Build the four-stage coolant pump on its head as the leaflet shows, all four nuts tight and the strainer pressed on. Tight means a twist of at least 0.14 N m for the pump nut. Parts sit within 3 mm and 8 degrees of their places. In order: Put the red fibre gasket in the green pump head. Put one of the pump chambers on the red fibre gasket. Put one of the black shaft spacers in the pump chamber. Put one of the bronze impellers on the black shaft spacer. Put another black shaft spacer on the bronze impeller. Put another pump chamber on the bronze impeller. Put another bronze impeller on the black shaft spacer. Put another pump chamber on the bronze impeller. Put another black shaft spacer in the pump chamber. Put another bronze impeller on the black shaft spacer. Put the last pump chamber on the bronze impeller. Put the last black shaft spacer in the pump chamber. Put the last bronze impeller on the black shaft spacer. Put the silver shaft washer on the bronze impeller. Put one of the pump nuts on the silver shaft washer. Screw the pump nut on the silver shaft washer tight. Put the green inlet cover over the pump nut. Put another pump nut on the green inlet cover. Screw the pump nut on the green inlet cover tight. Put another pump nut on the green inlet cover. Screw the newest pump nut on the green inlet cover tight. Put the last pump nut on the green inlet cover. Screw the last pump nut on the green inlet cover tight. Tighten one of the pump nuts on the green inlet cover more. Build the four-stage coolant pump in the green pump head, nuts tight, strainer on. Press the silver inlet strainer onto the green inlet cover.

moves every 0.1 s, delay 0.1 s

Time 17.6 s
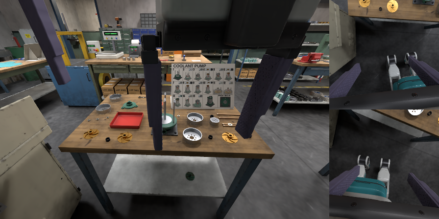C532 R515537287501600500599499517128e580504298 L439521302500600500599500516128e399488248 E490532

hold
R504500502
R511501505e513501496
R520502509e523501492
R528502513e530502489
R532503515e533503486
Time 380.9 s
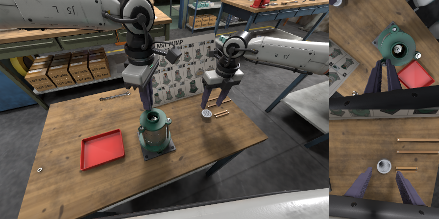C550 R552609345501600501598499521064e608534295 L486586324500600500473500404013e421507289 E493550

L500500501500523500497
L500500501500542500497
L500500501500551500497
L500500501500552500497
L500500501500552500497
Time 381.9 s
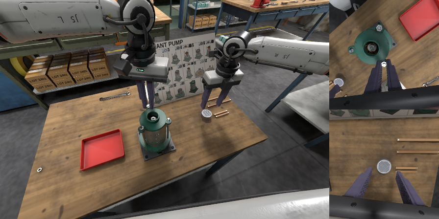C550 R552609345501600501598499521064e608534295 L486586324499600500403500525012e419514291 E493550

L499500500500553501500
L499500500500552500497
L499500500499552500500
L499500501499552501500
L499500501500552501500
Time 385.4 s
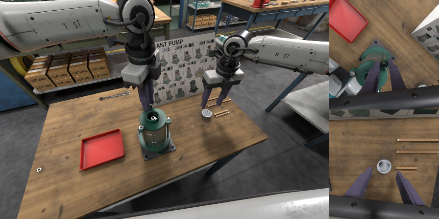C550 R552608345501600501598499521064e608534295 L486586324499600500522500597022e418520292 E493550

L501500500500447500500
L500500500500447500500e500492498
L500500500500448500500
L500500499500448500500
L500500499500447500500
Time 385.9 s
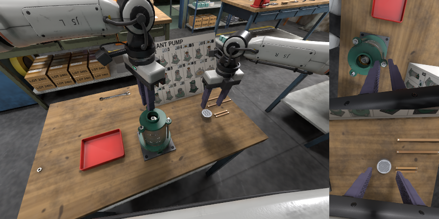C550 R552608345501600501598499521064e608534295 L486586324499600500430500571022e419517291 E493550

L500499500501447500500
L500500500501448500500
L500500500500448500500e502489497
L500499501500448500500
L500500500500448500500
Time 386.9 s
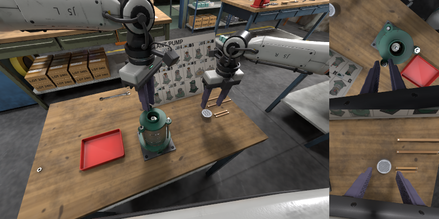C550 R552608345501600501598499521064e608534295 L486586324500600500464500407022e420508289 E493550

L500500500500499500500
hold
L500500500500500500487
hold
hold
hold
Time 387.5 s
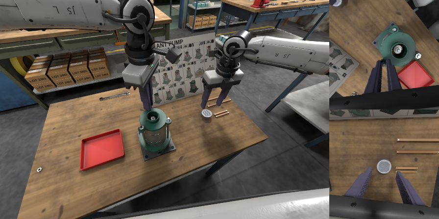C550 R552608345501600501598499521064e608534295 L486586324500600500473500404013e421507289 E493550

L500500500500504500500
L500500500500523500497
L500500501500542500497
L500500501500550500497
L500500501500552500500
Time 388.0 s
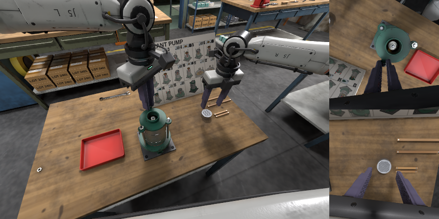C550 R552608345501600501598499521064e608534295 L486586324500600500435500424012e420509289 E493550

L500500501500553500500
L500500501500553500500
L499500501500552500500e498505501
L499500501500552500500
L499500501500552500497
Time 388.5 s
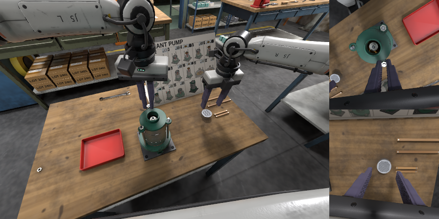C550 R552608345501600501598499521064e608534295 L486586323499600500401499515012e419514291 E493550

L499500501500552500497
L499500501500553500500
L499501501500553500497
L499501501500552500497
L499501501500552500500
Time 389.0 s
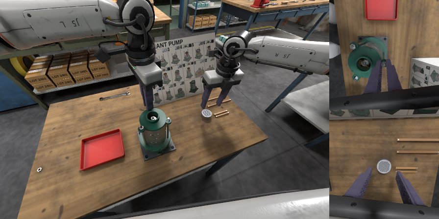C550 R552608345501600501598499521064e608534295 L486586324499600500469500595012e418519292 E493550

L499500501500552500500
L499500501500553500500e500503501
L499500501500553500500
L499500501500552500500
L499500501500552500500
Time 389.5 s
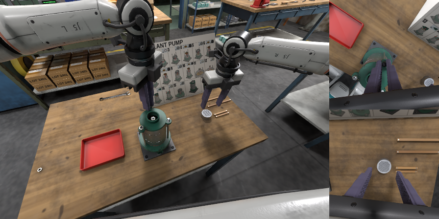C550 R552609345501600501598499521064e608534295 L486587324500600500564500577012e418522292 E493550

L499500501500553501500
L499501501500553501500
L499501501500552500500
L499501501500552500500
L500501501500553500500
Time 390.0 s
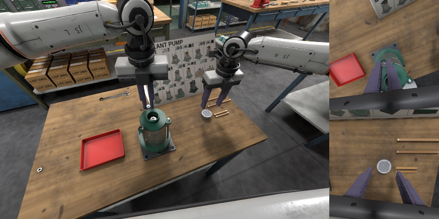C550 R552609345501600501598499521064e608534295 L486587324500600500600500498013e418525293 E493550

L499501501500553500505
L499501501500549500514e500500500
L499500501501531500509
L499500501501511501500
hold
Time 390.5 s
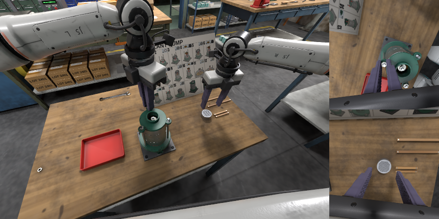C550 R552609345501600501598499521064e608534295 L486587325500600500570500428022e418526293 E493550

L500501499500497500500
L500501499500478500500
L500500499500458500500
L501499499500449500500
L501500499500447500500
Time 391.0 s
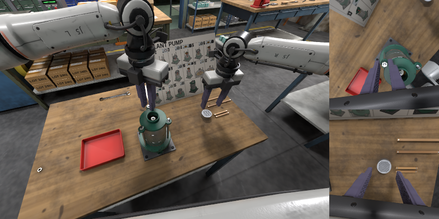C550 R552609345501600501598499521064e608534295 L486587324500600500593500464022e418526293 E493550

L500500500500447500500
L500500501500448500500
L500500501500448500500
L500500500500447500500e499492498
L500500500501447500500
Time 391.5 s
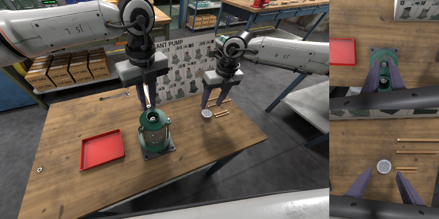C550 R552609345501600501598499521064e608534295 L486587324499600500580501560022e418524293 E493550

L500499500501448500500
L500500500500448500500
L500501500500448500500
L500500500500448500500
L500499500501447500500
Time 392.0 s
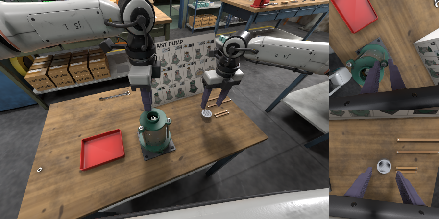C550 R552609345501600501598499521064e608534295 L486587324499600500493500600022e418520292 E493550

L500500500501447500500
L499500500500448500500e499492498
L499500500500448499500
L500500500501447500500
L500501500500447500500
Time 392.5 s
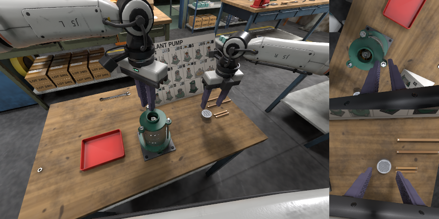C550 R552609345501600501598499521064e608534295 L486587324500600500412500547022e418517291 E493550

L501500501500448500500
L500500501500448500500e503490497
L500500500500448500500
L500499500500447500500
L500499499500447500500
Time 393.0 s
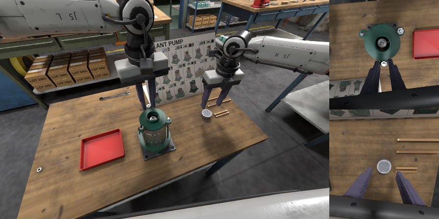C550 R552608345501600501598499521064e608534295 L486586324500600499413500450022e419512290 E493550

L500500499500448500500
L500500500500452501500
L501499500500470500500
L500500500500490500500
hold
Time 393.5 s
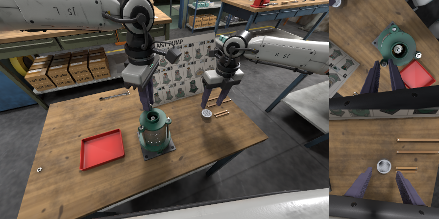C550 R552608345501600501598499521064e608534295 L486586324500600500472500404022e420508289 E493550

hold
L500500500500500500486
hold
hold
hold
hold
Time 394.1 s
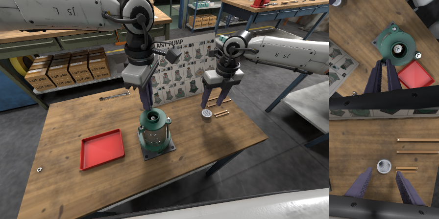C550 R552608345501600501598499521064e608534295 L486586324500600499473499404013e420508289 E493550

hold
L500500501500504500500
L500500501500523500500
L500500501500543500500
L500500500500551500500
L500500500500553500500
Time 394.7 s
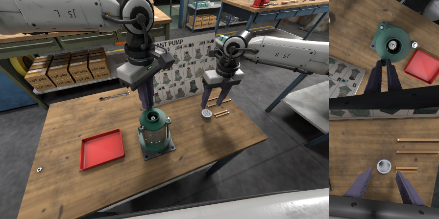C550 R552608345501600501598499521064e608534295 L486586324500600500428500431013e419511290 E493550

L500500500500554500500
L500500500500554500500e499506502
L500500499499553500500
L500500499499553500500
L499501500500553500500
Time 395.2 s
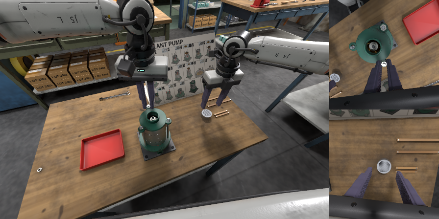C550 R552609345501600501598499521064e608534295 L486587324500600499401500514014e419514291 E493550

L499501500500553500500
L499501500500553500500
L499501500500553500500
L499501500500554500500
L500501501500554500500e501503501
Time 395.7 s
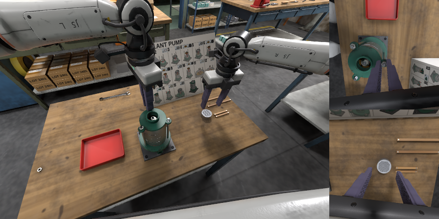C550 R552609345501600501598499521064e608534295 L486587323500600500459500591014e418519292 E493550

L500501501500553501500
L500500501500549500500
L500500501500530500500
L500500501500511500500
hold
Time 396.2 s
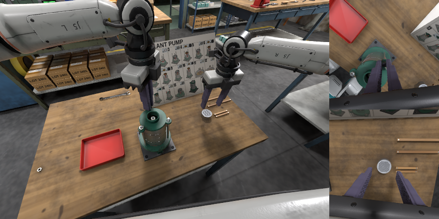C550 R552608345501600501598499521064e608534295 L486587324499600500535500594013e418521292 E493550

hold
L500500501500508500500
L500500501500516500500
L500500501500519500500
L500500501500518500500
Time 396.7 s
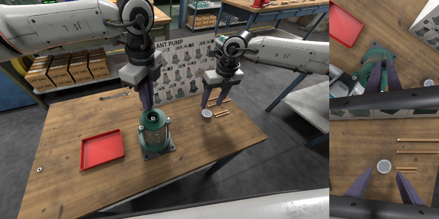C550 R552608345501600501598499521064e608534295 L485587324499600500552501585013e418522292 E493550

L501500500501511500500
L501500500
hold
hold
L501500500499501499514
L501500500499501499510
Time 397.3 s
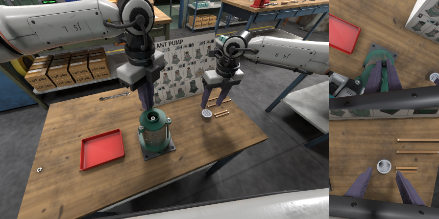C550 R552608345501600501598499521064e608534295 L485587324499600501560500580014e418522292 E493550

L501500500500500500500
hold
hold
hold
L499496500
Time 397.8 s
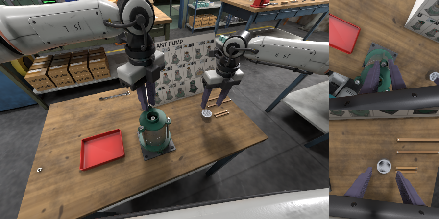C550 R552608345501600501598499521064e608534295 L486586324499600500560500580024e418522292 E493550

L500488500
L496482498
L488483495500499500500
L478489492500498500500
L469497488500497500500
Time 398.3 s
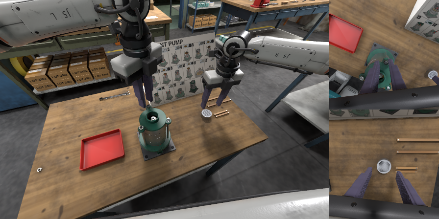C550 R552608345501600501598499521064e608534295 L483580323499600501559500580024e416519291 E493550

L464502486500497500504
L463503486499497500500
L464503486499496500500
L465503486499496501500e470501480
L465503485499497501500
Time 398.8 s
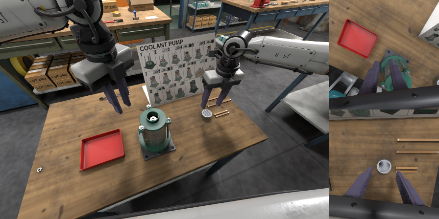C550 R552608345501600501598499521064e608534295 L464580316500600501554499584028e398521282 E493550

L465503484499497500500
L465505485500497500500
L466508487500497501500
L467511487499498501503
L468515487499498500500
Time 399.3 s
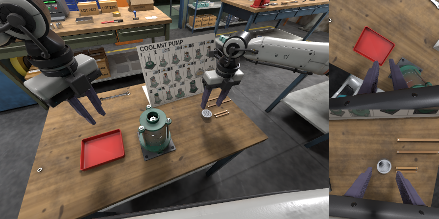C550 R552609345501600501598499521064e608534295 L445583308500600501549499587028e382524269 E493550

L469516486500498500500
L469516485500498501500
L468515486500498501496
L467516488499498500500
L467517488499498500500
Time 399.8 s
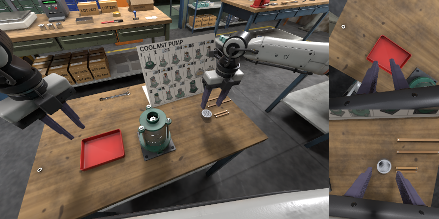C550 R552609345501600501598499521064e608534295 L425593299500600501545500589030e368531248 E493550

L467517487
L468517486500498501500
L468518486
L468517487500498500500
L468517487500498500500
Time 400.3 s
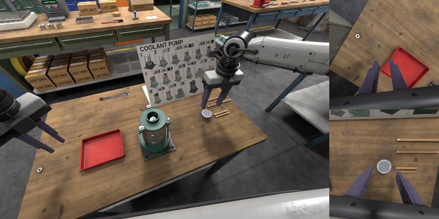C550 R552609345501600501598499521064e608534295 L407602292500600500543500590026e363536229 E493550

L468516487500498500500
L468516487500498500500
L468516487500498501500
L468516487500498501500
L472518489
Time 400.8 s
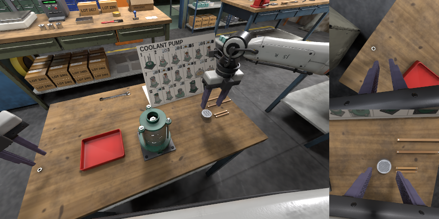C550 R552609345501600501598499521064e608534295 L389611285500600500539500592026e363537214 E493550

L482520493500499500500
L491520497
L497517500
L500512501
L500505500
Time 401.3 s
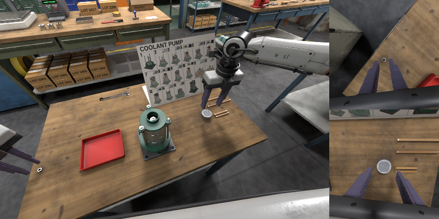C550 R552609345501600501598499521064e608534295 L382621282500600500538500593026e363537212 E493550

hold
hold
hold
L500502501
L500504501500500500503
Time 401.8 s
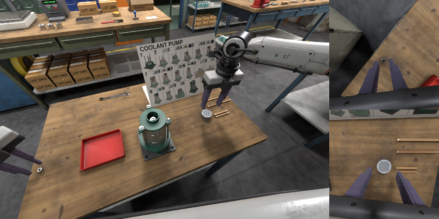C550 R552609345501600501598499521064e608534295 L382623283500600500538500593026e363537212 E493550

L500507500
L500509500500500500496
L500509500
L500509499
L500508499
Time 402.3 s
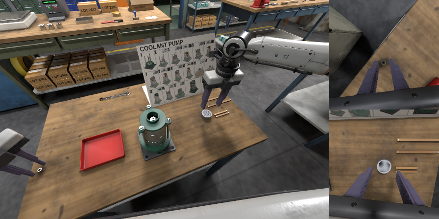C550 R552609345501600501598499521064e608534295 L382627282500600500538500593022e363538213 E493550

L500507500
L500505500500499500500
L500503500
L500502500
hold
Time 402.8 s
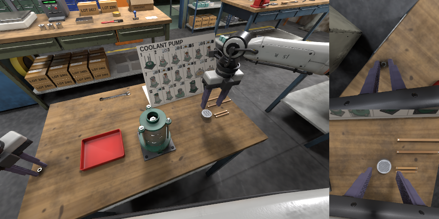C550 R552609345501600501598499521064e608534295 L382629282500600500537500593022e363538214 E493550

hold
hold
L500500500500500500488
hold
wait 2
L500500500500500500497
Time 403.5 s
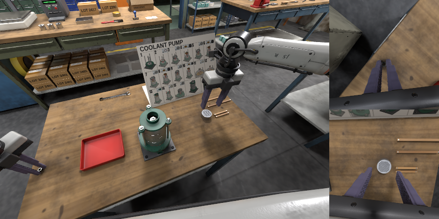C550 R552609345501600501598499521064e608534295 L382630282500600500537500593012e363538214 E493550

hold
L500500500500500500497
L500500500500500500497
L500500500500500500497
L500500500500500500497
L500500500500500500497
L500495500500500500497
L501487499500500500497
L502478500500500500497
L503470501500500500497
L509469503500496500497
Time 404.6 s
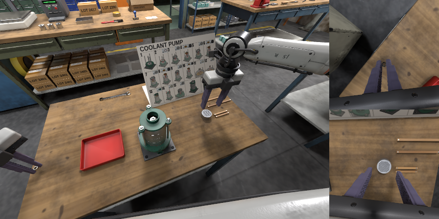C550 R552609345501600501598499521064e608534295 L383622282499600500537500593012e363537212 E493550

L517473504500488500497
L526478505500481500497
L532482507499477500497
L536484508499476500497
L537484508500475500497
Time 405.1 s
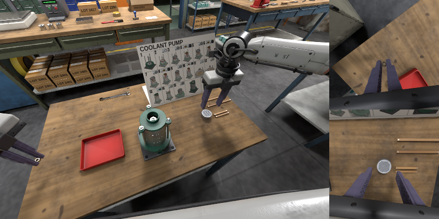C550 R552609345501600501598499521064e608534295 L396609285499600500507500600012e363537217 E493550

L536485508500475500497
L536486508500475499497
L535485508500475499497e504495531
L535484508500476499500
L535484509501476500497
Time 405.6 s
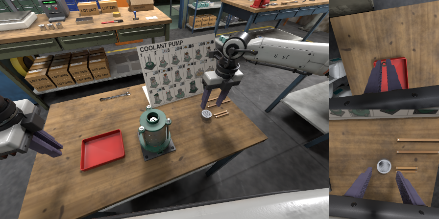C550 R552610345501600501598499521064e608535295 L416601289499600500461500592012e364537234 E493550

L535486508500475500500
L536485508500475499500e513491536
Re500503500 L535484509500475499497
L535484509500475500500e518489535
Re500503500 L535485509500475500500
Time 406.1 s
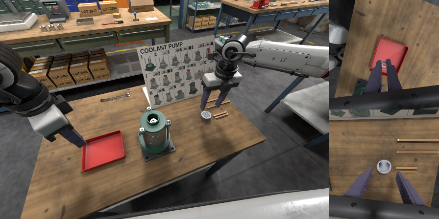C550 R552611345501600501598499521064e608535295 L436594294499600500423500564012e371534254 E493550

L536484510501476500497
L537485509501476499500
L537487508500475499500
L537487509500475499500
L536490508500474500500
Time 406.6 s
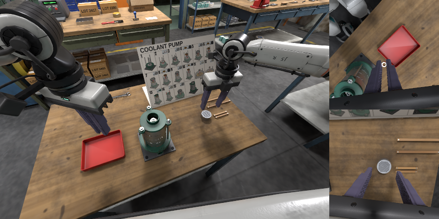C550 R552610345501600501598499521064e608535295 L458584299499600499402499518012e388525275 E493550

L536493507500470500500
L537496508501467499500
L539498509501467499500
L540499509501466500497
L540500509501466500500
